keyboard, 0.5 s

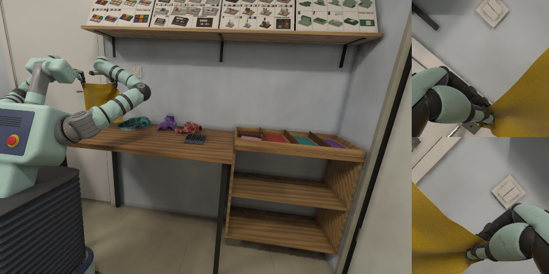R -570 62 1315, 0 89 46, 0 -46 89, 0, tips 13 36 105, 18 41 105, 5 39 106. L -786 60 1348, 14 89 44, -26 46 -85, 0, tips 12 -36 106, 18 -43 106, 4 -36 104. Base. Camera 1158, 2 27 96, 100 -6 0

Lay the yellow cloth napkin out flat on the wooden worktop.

R> d2 f5 w5 i6 e1 L> f5 w5 i6 l1
